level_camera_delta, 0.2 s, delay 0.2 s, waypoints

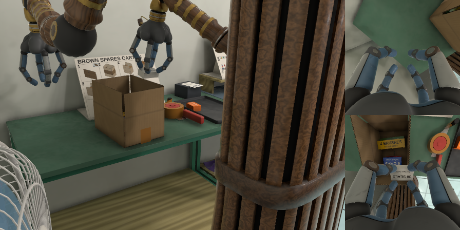R -87 215 1175, -17 98 14, 97 19 -13, 52, tips 0 -35 177, 35 -3 178, -3 37 177, -38 3 177. L -484 263 1128, -3 100 6, 83 -1 55, 50, tips 0 35 179, 35 0 179, 0 -35 179, -35 0 179. Base. Camera 1296, 0 33 94, 100 -1 0

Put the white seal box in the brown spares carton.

R436534465492498491485t500504499i493503497m503493497r506497497 L500500500500500500501i500500500m500500500r500500500 B500500500
